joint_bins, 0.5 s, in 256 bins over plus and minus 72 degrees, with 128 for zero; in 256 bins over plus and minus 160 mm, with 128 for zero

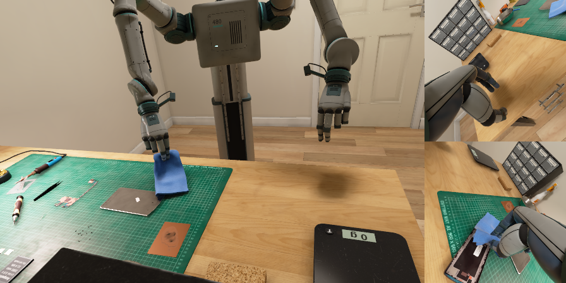R joints 133 23 -2 109 -51 14 6, 547 -257 78, 1 0 -100, 96 30 1, 3, tips 12 40 122, 18 57 121, 6 57 123, -8 28 64, -17 31 56. L joints 130 3 -8 94 -107 28 65, 612 211 120, -1 1 -100, -87 49 1, 44, tips 15 -18 122, 24 -77 123, 7 -77 123, -9 -31 78, -18 -33 70. Torso joints 801. Camera 1307 -82 479, -90 -3 -44, 3 99 -13

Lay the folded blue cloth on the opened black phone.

124 125 118 140 128 150 115 0 128 128 128 128 128 128 128 128 128 128 128 128 128 128 128 128 128 128 128 128 128 128 122 128 128 128 128 128 128 128 128 128 128 128 128 128 128 128 128
